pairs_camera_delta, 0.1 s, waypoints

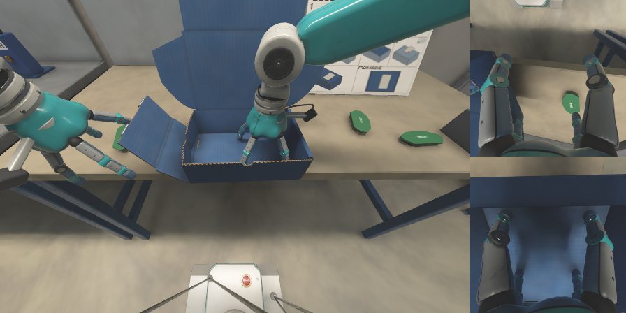R 67 -15 399, 0 64 77, -69 56 -47, 126, tips 0 -73 123, 73 0 123, 0 73 123, -73 0 123. L -241 -9 305, 16 42 89, -65 73 -22, 126, tips 0 73 123, 73 0 123, 0 -73 123, -72 0 123. Base. Head 0 50. Camera 1108, 0 -64 -77

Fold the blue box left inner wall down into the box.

R: position x=+0 y=+6 z=+7 rotation rx=-0.3 ry=+0.6 rz=+0.2 grip=-8 thumb thumb_x=+0 thumb_y=+6 thumb_z=+2 index index_x=-10 index_y=+0 index_z=+3 middle middle_x=+0 middle_y=-6 middle_z=+2 ring ring_x=+0 ring_y=+0 ring_z=+1 | L: position x=+14 y=-35 z=-2 rotation rx=-4.0 ry=-1.6 rz=+2.0 thumb thumb_x=+0 thumb_y=+1 thumb_z=+0 index index_x=-1 index_y=+0 index_z=+0 middle middle_x=+0 middle_y=+0 middle_z=-1 ring ring_x=+1 ring_y=+0 ring_z=+1 | base forward=+0 left=+0 turn_left=+0.0 | head pan=-0.2 tilt=-0.6
